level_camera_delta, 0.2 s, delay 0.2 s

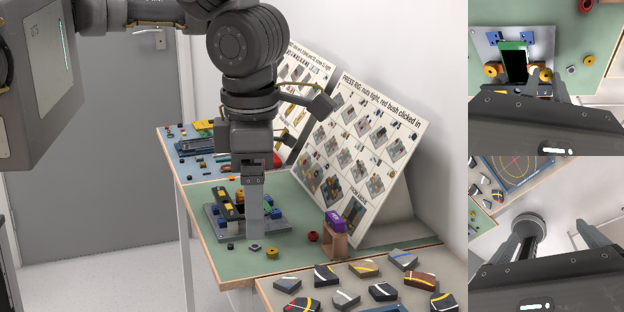R 9 359 692, 0 100 0, -2 0 -100, 110. L 14 621 1216, 1 100 0, 1 0 -100, 25. Base. Camera 699, -2 39 92, 100 5 0

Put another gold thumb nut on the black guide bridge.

R500499501500500500500 L446487575500464501476 B500500500
